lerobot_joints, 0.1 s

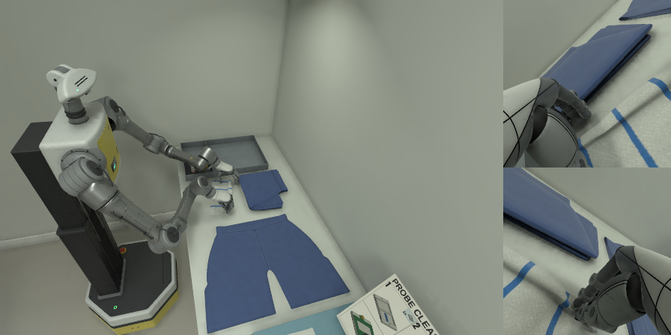R joints 34 19 -68 91 -8 -83 90, 615 -42 23, 15 -4 -99, 96 -24 15, 0, tips 17 43 135, 25 54 136, 6 54 135, -11 52 132. L joints 22 27 -40 93 12 -57 35, 659 167 20, 8 -2 -100, -97 25 -8, 74, tips 11 -5 134, 25 -95 135, 7 -95 135, -11 -96 131. Torso joints 827. Base. Camera 439 -1007 1159, 23 73 -65, 97 -24 6
{"right_j1.pos": 33.8, "right_j2.pos": 19.3, "right_j3.pos": -67.7, "right_j4.pos": 90.9, "right_j5.pos": -8.1, "right_j6.pos": -82.7, "right_j7.pos": 90.0, "right_grip.pos": 0, "right_thumb_x.pos": 17.3, "right_thumb_y.pos": 43.1, "right_thumb_z.pos": 134.6, "right_index_x.pos": 25.1, "right_index_y.pos": 54.1, "right_index_z.pos": 135.7, "right_middle_x.pos": 6.1, "right_middle_y.pos": 53.6, "right_middle_z.pos": 135.0, "right_ring_x.pos": -11.2, "right_ring_y.pos": 51.5, "right_ring_z.pos": 131.6, "left_j1.pos": 22.5, "left_j2.pos": 26.8, "left_j3.pos": -39.9, "left_j4.pos": 93.1, "left_j5.pos": 12.0, "left_j6.pos": -56.9, "left_j7.pos": 35.3, "left_grip.pos": 71, "left_thumb_x.pos": 11.1, "left_thumb_y.pos": -5.3, "left_thumb_z.pos": 134.2, "left_index_x.pos": 24.8, "left_index_y.pos": -95.3, "left_index_z.pos": 135.2, "left_middle_x.pos": 6.6, "left_middle_y.pos": -95.2, "left_middle_z.pos": 135.0, "left_ring_x.pos": -11.4, "left_ring_y.pos": -96.1, "left_ring_z.pos": 131.5, "t1.pos": 826.9, "forward.pos": 0.0, "left.pos": 0.0, "turn_left.pos": 0.0}

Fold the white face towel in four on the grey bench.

{"right_j1.pos": 34.5, "right_j2.pos": 19.3, "right_j3.pos": -67.3, "right_j4.pos": 90.4, "right_j5.pos": -4.4, "right_j6.pos": -82.6, "right_j7.pos": 89.1, "right_grip.pos": 0, "right_thumb_x.pos": 20.2, "right_thumb_y.pos": 71.9, "right_thumb_z.pos": 121.6, "right_index_x.pos": 20.5, "right_index_y.pos": 36.4, "right_index_z.pos": 127.4, "right_middle_x.pos": 6.0, "right_middle_y.pos": 46.3, "right_middle_z.pos": 131.3, "right_ring_x.pos": -11.2, "right_ring_y.pos": 52.1, "right_ring_z.pos": 131.5, "left_j1.pos": 21.9, "left_j2.pos": 26.7, "left_j3.pos": -39.7, "left_j4.pos": 92.7, "left_j5.pos": 11.1, "left_j6.pos": -55.9, "left_j7.pos": 35.5, "left_grip.pos": 70, "left_thumb_x.pos": 11.1, "left_thumb_y.pos": -5.9, "left_thumb_z.pos": 134.3, "left_index_x.pos": 24.8, "left_index_y.pos": -94.9, "left_index_z.pos": 135.2, "left_middle_x.pos": 6.5, "left_middle_y.pos": -94.9, "left_middle_z.pos": 135.0, "left_ring_x.pos": -11.4, "left_ring_y.pos": -95.5, "left_ring_z.pos": 131.4, "t1.pos": 826.2, "forward.pos": -0.1, "left.pos": 0.1, "turn_left.pos": 0.0}
